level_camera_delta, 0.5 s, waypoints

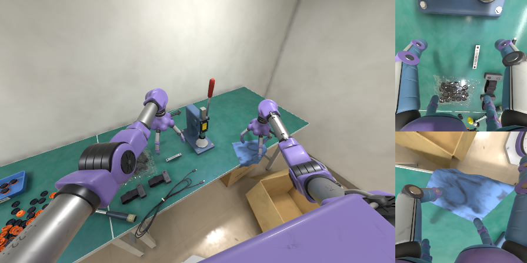R 366 723 658, -4 100 0, -100 -4 6, 104, tips 0 -62 178, 146 0 157, 0 62 179, -146 0 157. L -193 636 608, 0 100 0, 98 0 -19, 195, tips 0 110 179, 110 0 179, 0 -110 179, -110 0 179. Camera 784, 0 69 72, 100 0 0

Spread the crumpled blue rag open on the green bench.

R491514498500475496499t500500500i501500500m500500500r500500500 L500500500
